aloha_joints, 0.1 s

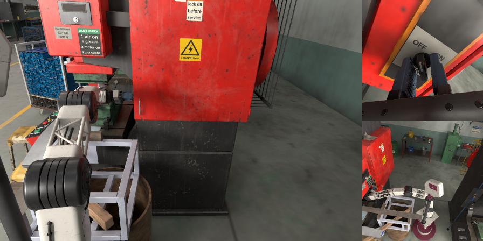R joints -53 11 55 44 -87 98 65, 748 666 1170, 71 -71 0, -49 -50 71, 24. Camera -94 -522 1714, 68 59 -44, 67 -74 5
[-0.931, 0.194, 0.966, 0.771, -1.518, 1.705, 1.139, 0.25]

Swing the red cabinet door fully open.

[-0.953, 0.175, 0.973, 0.778, -1.489, 1.687, 1.164, 0.25]
